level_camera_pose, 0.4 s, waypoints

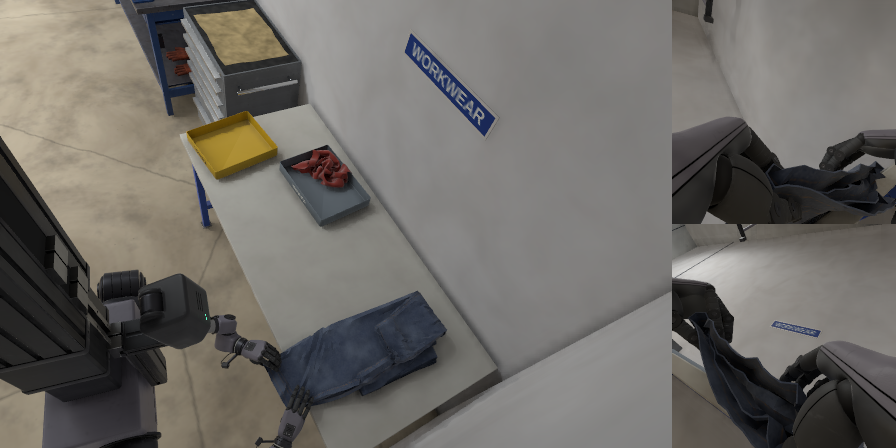R 108 1620 344, 31 44 85, 15 -90 41, 88, tips 15 -3 124, 25 98 126, 5 102 125, -16 101 122, -39 97 106. L 24 1583 440, 85 39 -37, -36 92 14, 2, tips 15 -35 125, 21 -52 126, 5 -52 126, -11 -49 123, -28 -48 109. Base. Camera 2415, 13 81 57, 99 -16 0
R527905336531544585515410541088t500500500i500500500m500500500r500500500l500500500 L506896360585539463464592514002t500500500i500500500m500500500r500500500l500500500 B500500500

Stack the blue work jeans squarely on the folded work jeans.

R528903336531544584515410541071t500510500i500493500m500491500r500492500l501496502 L505896360584539463464592514000t505460479i498523489m500511494r501502499
